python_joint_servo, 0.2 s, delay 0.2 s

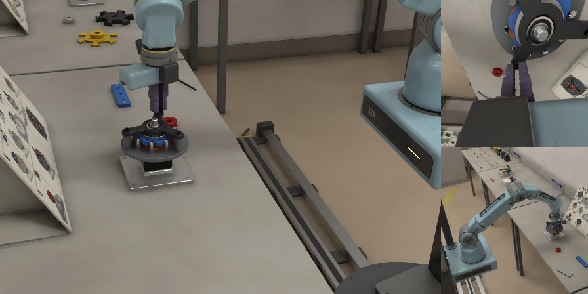R joints 15 49 21 83 -35 60 -116, 655 -26 117, 0 1 -100, 93 36 0, 7. Torso joints 532. Base. Camera 921 1213 743, -26 -83 -49, -96 29 2
arm.servo_j([0.262, 0.857, 0.364, 1.449, -0.619, 1.052, -2.020])
arm.gripper.move(0.007)
torso.move(0.532)
base.move(0.000, 0.000, 0.000)

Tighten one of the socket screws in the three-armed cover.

arm.servo_j([0.177, 0.834, 0.226, 1.458, -0.483, 1.017, -1.494])
arm.gripper.move(0.005)
